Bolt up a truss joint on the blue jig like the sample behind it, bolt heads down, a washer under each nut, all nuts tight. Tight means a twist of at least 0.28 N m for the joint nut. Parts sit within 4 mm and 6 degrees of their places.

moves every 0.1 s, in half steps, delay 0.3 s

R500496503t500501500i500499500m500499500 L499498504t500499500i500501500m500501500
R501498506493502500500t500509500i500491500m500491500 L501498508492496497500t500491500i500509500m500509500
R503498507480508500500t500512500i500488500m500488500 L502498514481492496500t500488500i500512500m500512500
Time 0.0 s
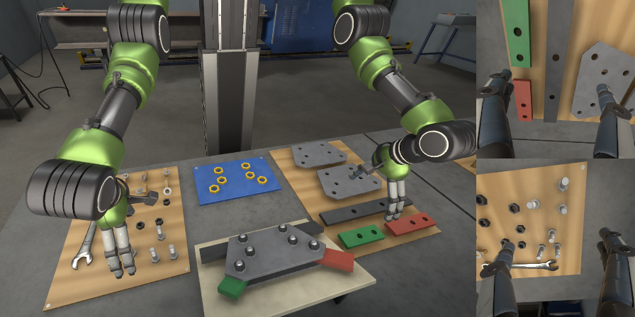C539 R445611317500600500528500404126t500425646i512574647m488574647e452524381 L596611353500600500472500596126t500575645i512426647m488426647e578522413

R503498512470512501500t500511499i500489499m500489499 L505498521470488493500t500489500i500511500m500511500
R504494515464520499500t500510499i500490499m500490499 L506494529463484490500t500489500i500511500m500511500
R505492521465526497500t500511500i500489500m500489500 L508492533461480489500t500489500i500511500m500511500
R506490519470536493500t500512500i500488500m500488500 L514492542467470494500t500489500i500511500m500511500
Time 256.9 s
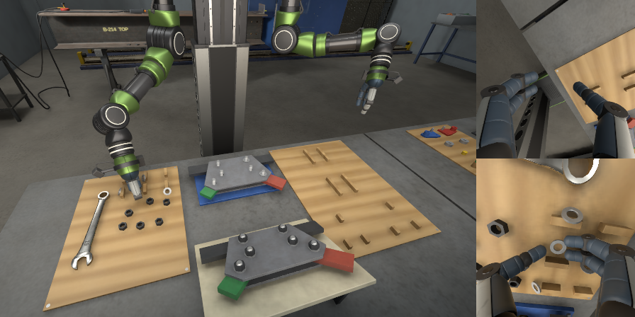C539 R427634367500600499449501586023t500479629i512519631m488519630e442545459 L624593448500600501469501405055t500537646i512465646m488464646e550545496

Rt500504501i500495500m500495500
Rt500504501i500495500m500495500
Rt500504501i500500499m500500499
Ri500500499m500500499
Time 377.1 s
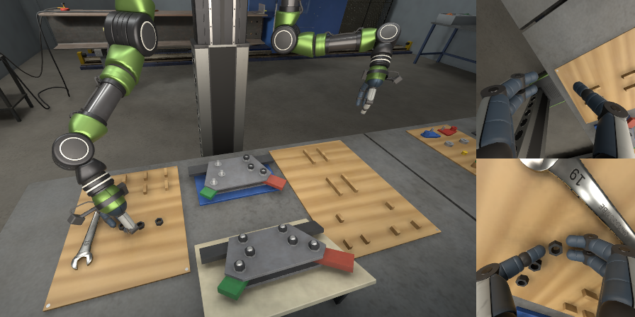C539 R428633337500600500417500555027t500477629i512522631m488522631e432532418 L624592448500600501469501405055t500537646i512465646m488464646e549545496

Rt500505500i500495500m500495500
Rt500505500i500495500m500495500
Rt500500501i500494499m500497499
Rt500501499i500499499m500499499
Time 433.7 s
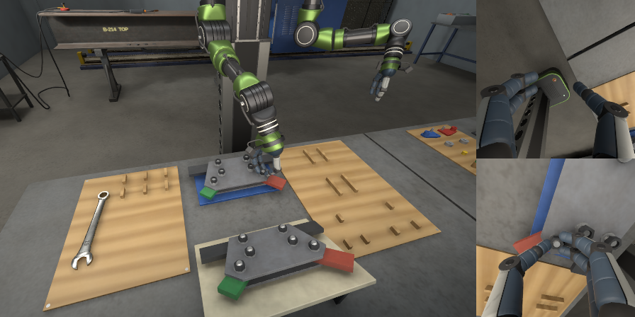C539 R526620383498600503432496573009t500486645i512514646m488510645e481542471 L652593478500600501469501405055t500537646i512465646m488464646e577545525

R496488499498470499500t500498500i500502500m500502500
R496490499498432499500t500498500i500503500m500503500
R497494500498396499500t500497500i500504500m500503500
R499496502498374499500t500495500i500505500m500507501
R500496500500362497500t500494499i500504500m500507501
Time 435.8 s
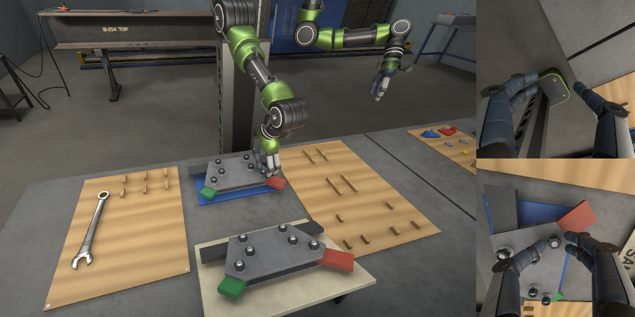C539 R526619383503600497565495424028t500477645i512522647m488522646e499524441 L652592478500600501469501405055t500537646i512465646m488464646e577545525

R496498502499356502500
R496498502499356502500
R496498502499356502500
R497498500497356500500
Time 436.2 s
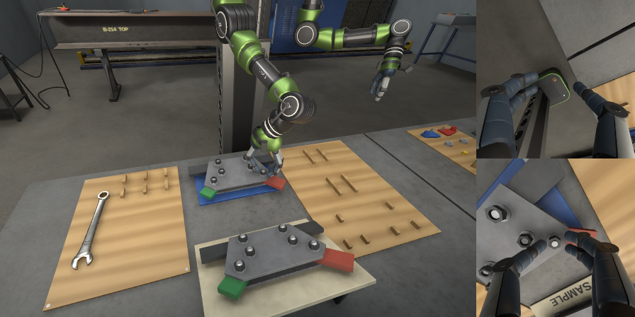C539 R526619383505600500598495482027t500477645i512522647m488522646e499529449 L652592478500600501469501405055t500537646i512465646m488464646e577545525

R496498502497358500500
R497500500497374500500
R497502500496402499500
R498502499496436499500
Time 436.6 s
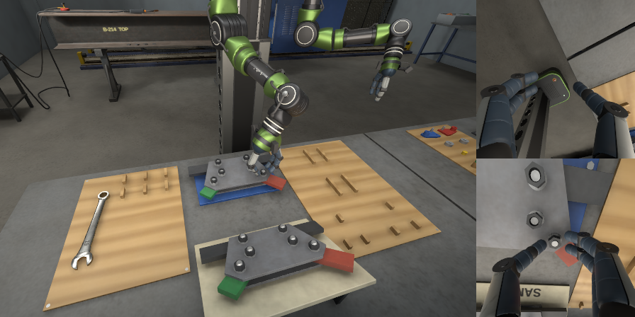C539 R526619383503600504576495565027t500477645i512522647m488522646e491538463 L652592478500600501469501405055t500537646i512465646m488464646e577545525

hold
R499502502498484499500
R499500502
hold
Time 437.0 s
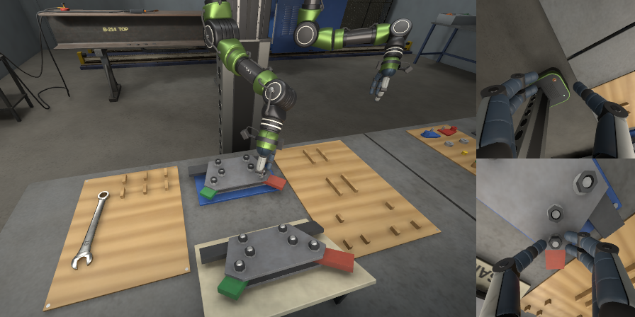C539 R526620383501600504536496593027t500477645i512522647m488522646e487541468 L651592478500600501469501405055t500537646i512465646m488464646e577545525

hold
hold
R497500500500486500500t500504500i500495500m500496500
R497498500500474500500
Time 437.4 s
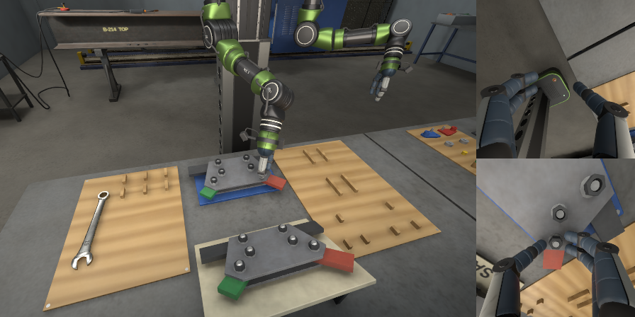C539 R526620383501600503530497595027t500477645i512522647m488522646e486541469 L652592478500600501469501405055t500537646i512465646m488464646e577545525

R497500500t500504500i500495500m500496500
R497500500498500499500t500504500i500495500m500496500
R498500503498548499500t500504500m500496500
R498500503500594500500t500504499i500497499m500497499
R499500502500626500500t500518491i500486494m500487494
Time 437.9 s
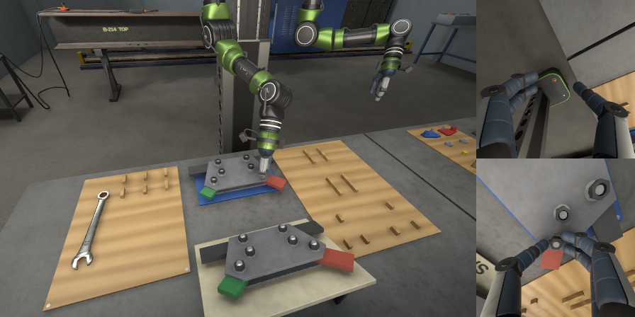C539 R526620383501600503521497598020t500481645i512517647m488518646e485541470 L652592478500600501469501405055t500537646i512465646m488464646e577545525

R497500500499642502500t500531482i500477488m500477489
R498498503500648503500t500531481i500476488m500479490
R498496503500650503500t500530482i500475488
R496496505500650503500t500530482i500473486
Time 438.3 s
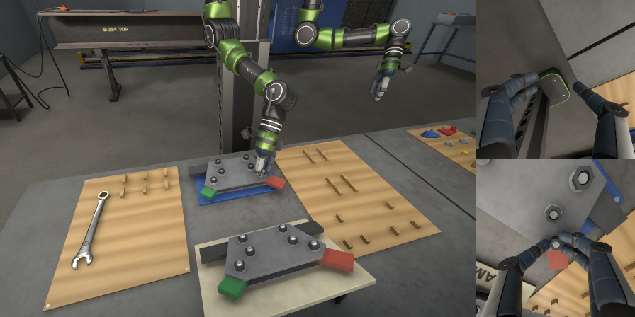C539 R526620383503600503563496578010t500485644i512513646m488512644e491538464 L651592478500600501469501405055t500537646i512465646m488464646e577545525

R496496505500650503500m500482491
R498496506503650502500
R499494504503650502500
R499494504503650502500
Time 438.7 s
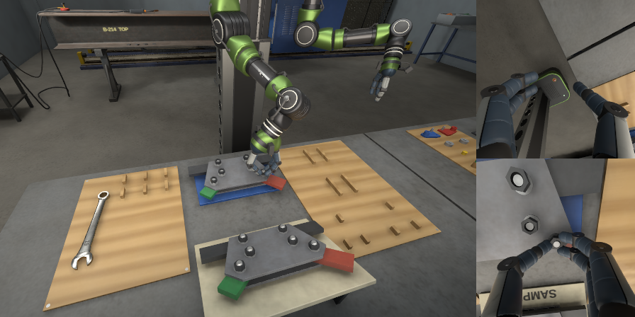C539 R525621383504600500598496517007t500486643i512513646m488509643e496533454 L651592478500600501469501405055t500537646i512465646m488464646e577545525

R502494504502650501500t500529483m500484492
R502494504503650500500
R503494502501650498500
R503494502501650498500
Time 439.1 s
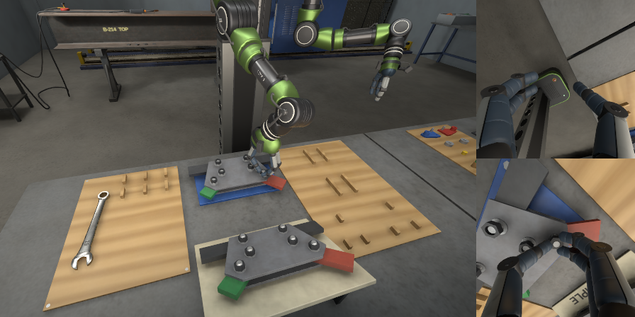C539 R525621383503600497580496440007t500486643i512513646m488508643e500524441 L651592478500600501469501405055t500537646i512465646m488464646e577545525

R504494501501652498500
R503494500501652496500
R503494500501652496500
R502494497500652497500
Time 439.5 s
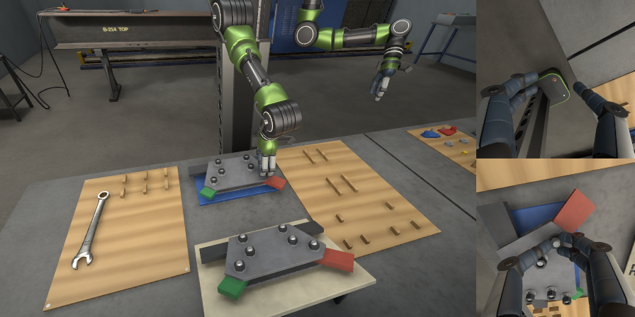C539 R525621384499600496501496400007t500486643i512513646m488508643e494525439 L651592478500600501469501405055t500537646i512465646m488464646e577545525

R502494497500652497500
R501494496498652496500t500528484m500485493
R501494496498652496500
R499494494498652496500
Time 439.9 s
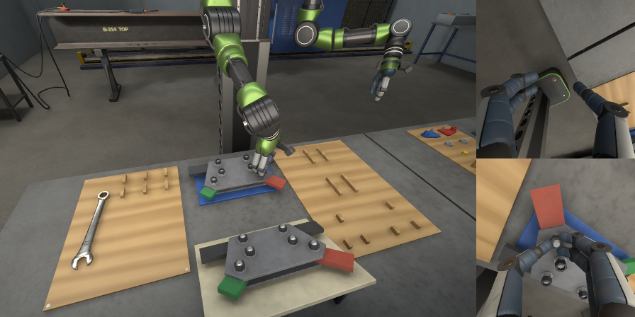C539 R526621384496600498435496424007t500486643i512513646m488508643e488531447 L652592478500600501469501405055t500537646i512465646m488464646e577545525

R499494494497650498500
R496494495495644496500
R496494495494638498500
R496494495494606495500t500527485i500474486m500486493
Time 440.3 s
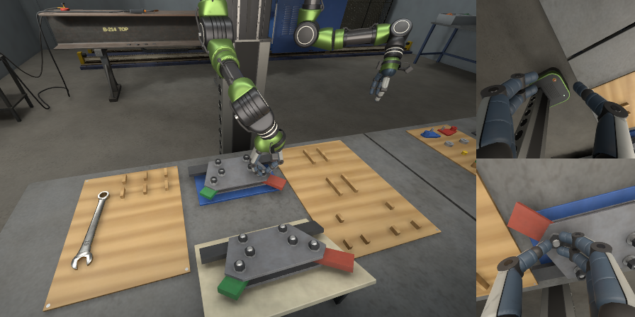C539 R526621384495600502400495506007t500486643i512513646m488508644e482540463 L652593478500600501469501405055t500537646i512465646m488464646e577545525

R498494496494566498500
hold
R497494498496512499500
hold
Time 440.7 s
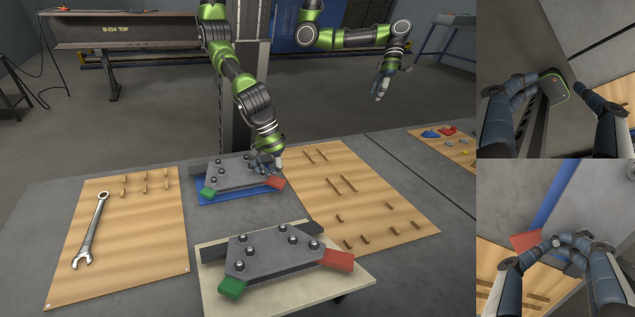C539 R526621384497600504424495564007t500486643i512513646m488508644e481542470 L652593478500600501469501405055t500537646i512465646m488464646e577545525

Rt500526486m500487494
Rt500524488i500476488m500488495
R494492498498498499500t500511496i500489496m500495498
R494488498498496499500t500499500i500501500m500500499
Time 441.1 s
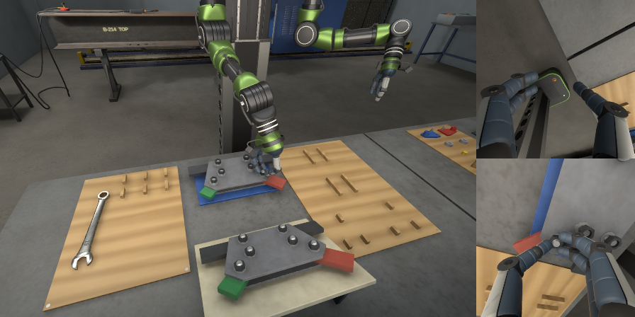C539 R526620383498600503433496574007t500486643i512513646m488508644e481542471 L651593478500600501469501405055t500537646i512465646m488464646e577545525

R494486498498468499500t500499500i500502500m500501500
R496488499498430499500t500498499i500503499m500502499
R497494500498394499500t500498500i500503500m500503500
R500498500498372499500t500497500i500504500m500504500
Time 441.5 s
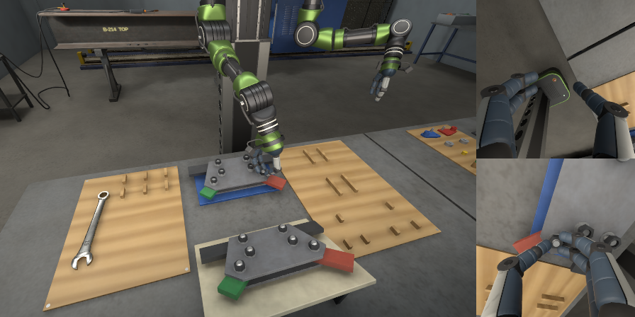C539 R526620384498600503432496573011t500484644i512515646m488510644e481542471 L652593478500600501469501405055t500537646i512465646m488464646e577545525

R501496498500360497500
R501496498500356497500t500498499
R500496500501354496500
R499496502502354497500
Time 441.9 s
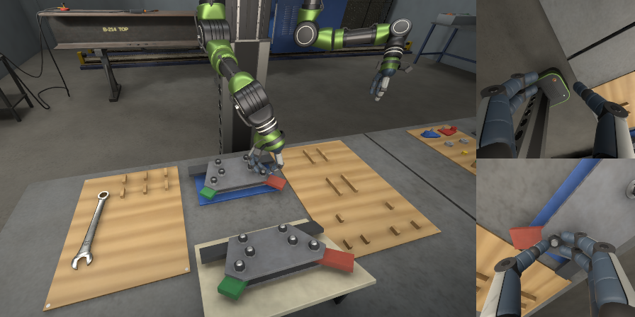C539 R526619384496600501404495526017t500481644i512518646m488513644e482540464 L651592478500600501469501405055t500537646i512465646m488464646e577545525

R498496503502354497500t500500501i500502500m500504501
R498496503501354498500t500499502m500506502
R499498504503354500500t500498502m500506502
R499498504502354501500m500505501
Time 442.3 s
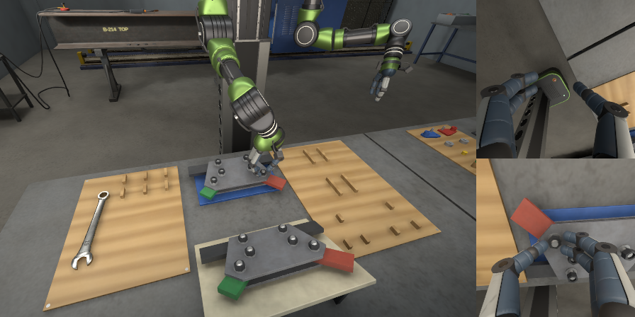C539 R526619383496600498409496459020t500480643i512519646m488514644e484536455 L651592478500600501469501405055t500537646i512465646m488464646e577545525

R499496504502354501500i500501501
R498496503502354501500t500499500
R498496503502354501500
R498496503502354501500
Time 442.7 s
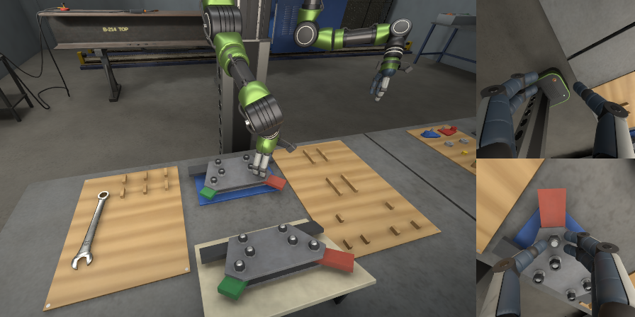C539 R526619383499600496466496406025t500478645i512521646m488520646e491528443 L651592478500600501469501405055t500537646i512465646m488464646e577545525

R498496503500354503500m500500501
R498496503500354503500
R498498503500354503500
R498498503500354503500
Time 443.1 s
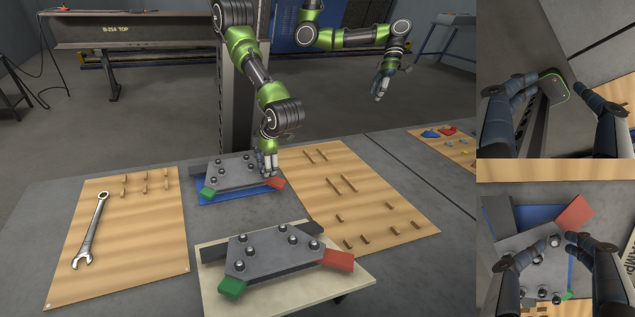C539 R525619383503600497552496415028t500477645i512522647m488522646e499523440 L652592478500600501469501405055t500537646i512465646m488464646e577545525

R498498503499354502500
R496496502499354502500
R496498502497354500500
R496498502497354500500
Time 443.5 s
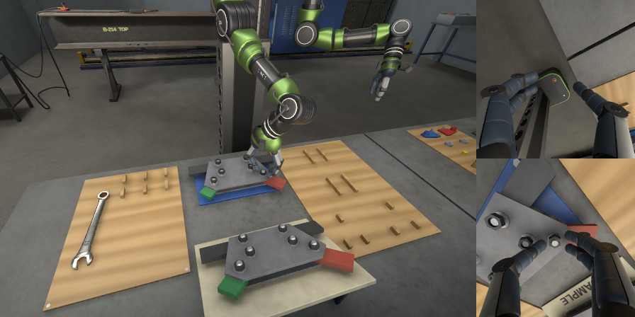C539 R526619383504600499595496469027t500477645i512522647m488522647e499527446 L652593478500600501469501405055t500537646i512465646m488464646e577545525

R496498502497354500500
R497498500497354500500
R497498500496356499500
R498498499496358499500
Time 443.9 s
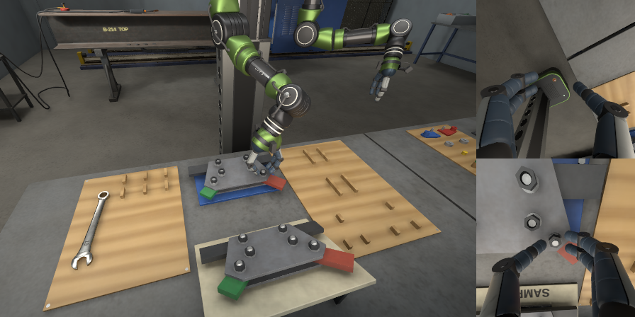C539 R526619383504600503589495546027t500477645i512522647m488522647e494536459 L652592478500600501469501405055t500537646i512465646m488464646e577545525

R498498499496372499500
R498500496494400498500
R500502497495434496500
R500502497497464498500
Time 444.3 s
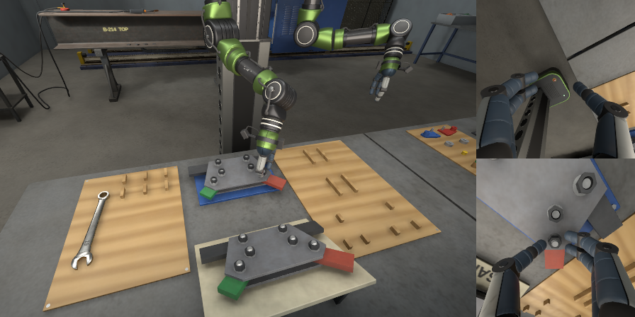C539 R526619384501600505529495595027t500477645i512522647m488522647e486541469 L651592478500600501469501405055t500537646i512465646m488464646e577545525

R500502500
hold
hold
hold
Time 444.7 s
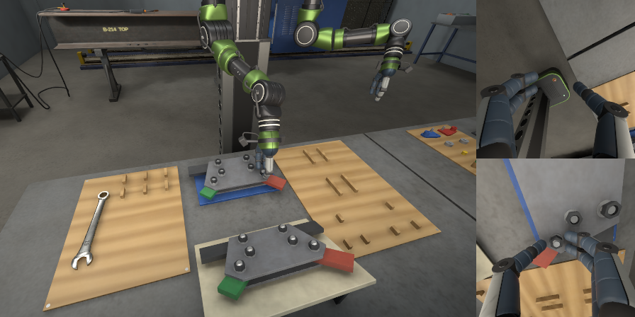C539 R526619383499600503484497599027t500477645i512522647m488522647e483542472 L651592478500600501469501405055t500537646i512465646m488464646e577545525

hold
hold
hold
R498500503
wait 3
R498500503501516498500t500502501i500496500m500496500
R498500503501530498500t500504501i500494500m500494500
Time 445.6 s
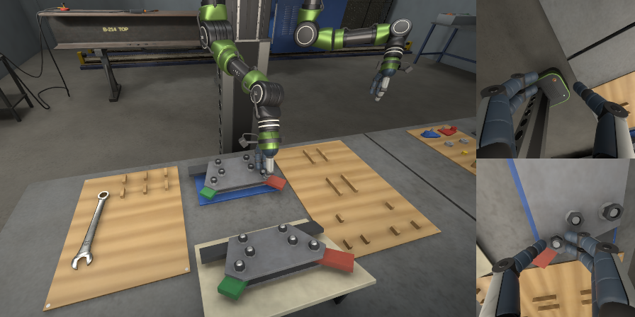C539 R526620383499600503482497598027t500477645i512522647m488522647e483542473 L651592478500600501469501405055t500537646i512465646m488464646e577545525

R499500502500534500500i500494500m500494500
R499500502500536500500t500506500i500494500m500494500
R499500502500562500500t500502499i500498499m500498499
R498500503500594500500t500512496i500491497m500491497
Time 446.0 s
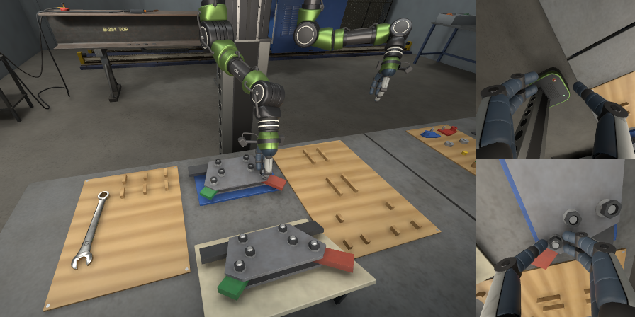C539 R526620383500600503494497600019t500480646i512517647m488517647e483542472 L651592478500600501469501405055t500537646i512465646m488464646e577545525

R498500503500622500500t500522490i500484493m500484493
R498500503499636502500t500529484i500479490m500479490
R498498503499642502500t500527485m500484492
R499496504499644502500t500523488i500484493m500486494
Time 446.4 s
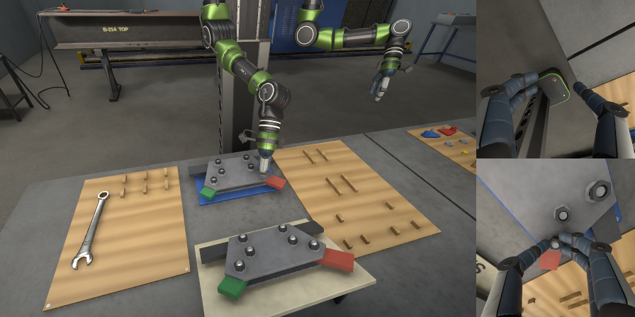C539 R526620384502600504527496596011t500484645i512513646m488511645e485541470 L651592478500600501469501405055t500537646i512465646m488464646e577545525

R499496504500646503500t500523488m500485493
R499496504500646503500t500525487i500484492m500484493
R500496503502646504500
R500496503503644502500
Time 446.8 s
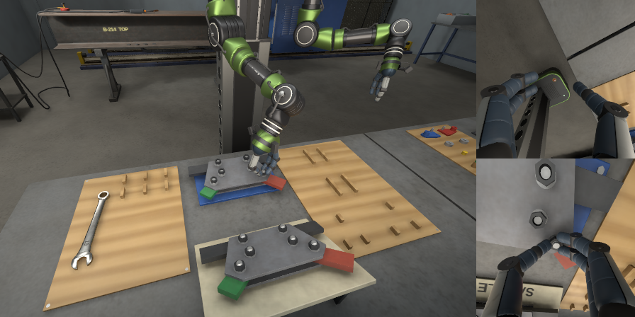C539 R525621384504600501586496550007t500485644i512510645m488510645e492537462 L651592478500600501469501405055t500537646i512465646m488464646e577545525

R500496503502644501500
R499496502503644500500
R499496502503646500500
R499496502503646500500
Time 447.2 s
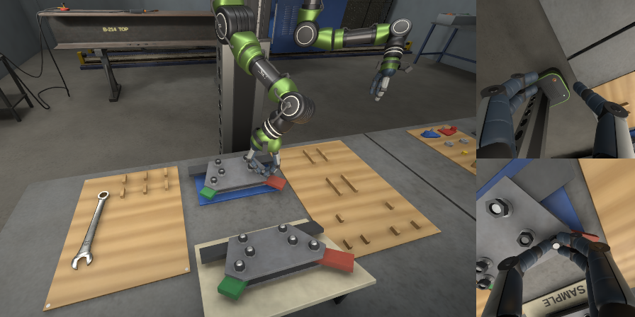C539 R526621384503600498596496474007t500485644i512510645m488509645e499529449 L651592478500600501469501405055t500537646i512465646m488464646e577545525

R499496502503646500500
R500496503503646500500
R500496503501646498500
R500496503501646498500
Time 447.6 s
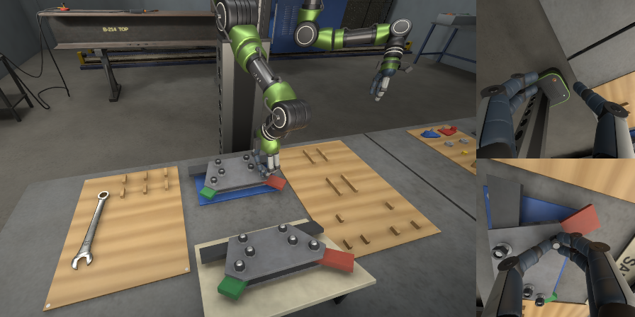C539 R526621384501600496549496413007t500486644i512510645m488510645e500522439 L652592478500600501469501405055t500537646i512465646m488464646e577545525

R500496503501646496500
R499496502501646496500
R499496502501646496500
R499496502501646496500t500524488i500484493
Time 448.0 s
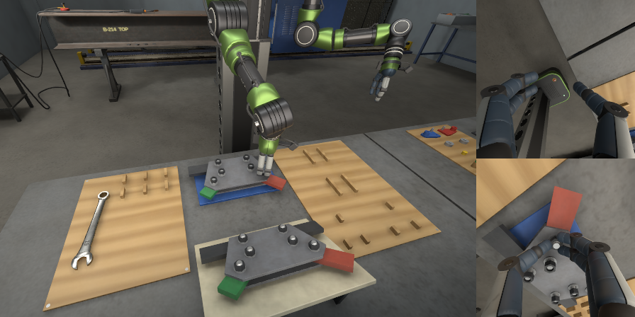C539 R526621384497600496473496404007t500486644i512511645m488510645e494526440 L652592478500600501469501405055t500537646i512465646m488464646e577545525

R499496502501646496500
R499496502498646496500
R499496502498646496500
R498496503498646496500t500523489m500485493
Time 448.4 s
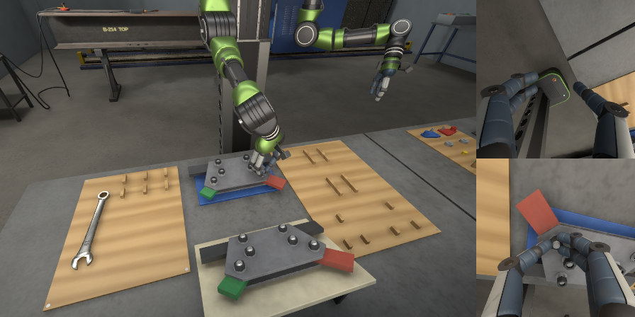C539 R526621384495600499413495451007t500486644i512511645m488510645e486534451 L652593478500600501469501405055t500537646i512465646m488464646e577545525

R496496502498644496500
R498496503498636496500t500522490i500486494m500485494
R499496502496604495500t500517492i500490495m500489495
Rt500516493i500492496m500490496
